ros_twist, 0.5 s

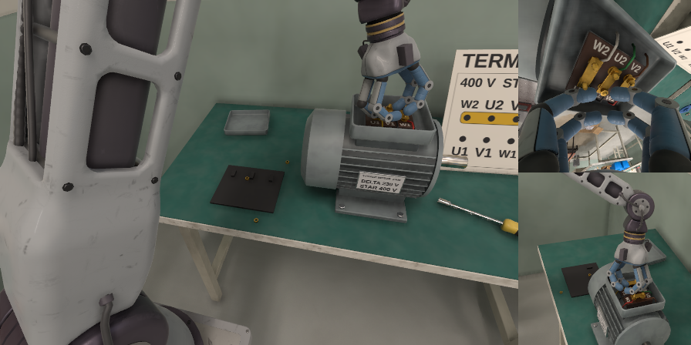R 791 -336 233, -15 -33 -93, 53 -82 21, 16, tips 19 -17 131, 18 15 131, -18 11 130, -18 -12 130. Base. Camera 275 -215 535, 70 23 -68, 25 -96 -7

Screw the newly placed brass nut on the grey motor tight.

twist: {linear: {x: 0.018, y: -0.016, z: 0.004}, angular: {x: 0.00, y: 0.00, z: 1.20}}
gripper: {position: 0.014}
thumb: {thumb_x: 0.000, thumb_y: 0.003, thumb_z: 0.000}
index: {index_x: 0.000, index_y: 0.000, index_z: 0.000}
middle: {middle_x: 0.000, middle_y: 0.006, middle_z: 0.000}
ring: {ring_x: 0.000, ring_y: -0.004, ring_z: 0.002}
cmd_vel: {linear: {x: 0.000, y: 0.000}, angular: {z: 0.000}}
